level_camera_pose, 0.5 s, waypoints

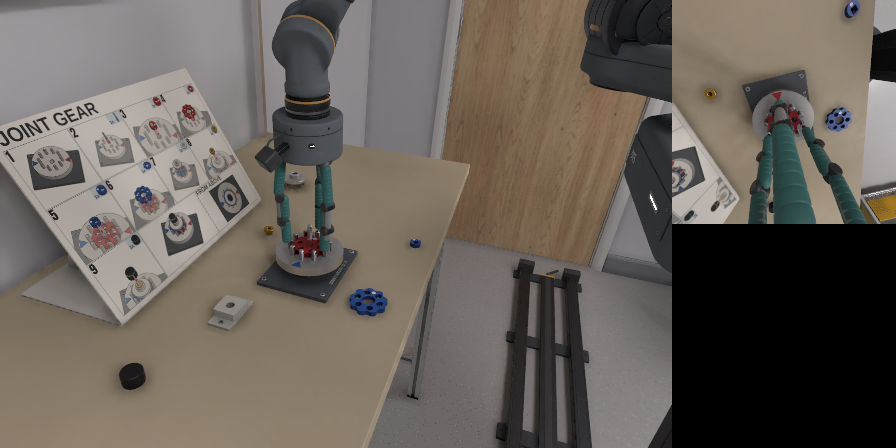R -33 392 656, 1 100 2, 99 -2 14, 60. Base. Camera 464, 1 50 87, 100 -2 0
R492598414501600502599498514060 B500500500

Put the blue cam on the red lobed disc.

R496589416501600502599498517044
